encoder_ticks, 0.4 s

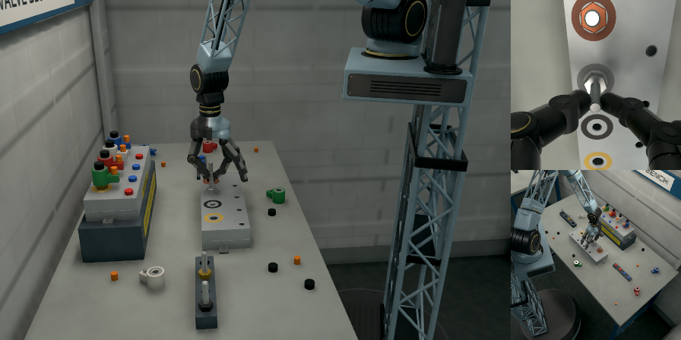R joints -54 57 -34 122 79 29 121, 534 212 126, 0 0 -100, -97 -26 0, 6, tips 0 -16 175, 30 95 176, 0 13 177, -30 95 176. Torso joints 767. Base. Camera 122 1445 684, 20 -90 -39, -97 -23 1
1436,2691,1658,3439,2943,2373,3426,6,0,-16,175,30,95,176,0,13,177,-30,95,176,767,0,0,2048

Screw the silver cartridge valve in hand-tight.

1425,2696,1647,3439,2949,2384,3559,8,0,-18,175,30,95,176,0,14,177,-30,95,176,767,0,0,2048
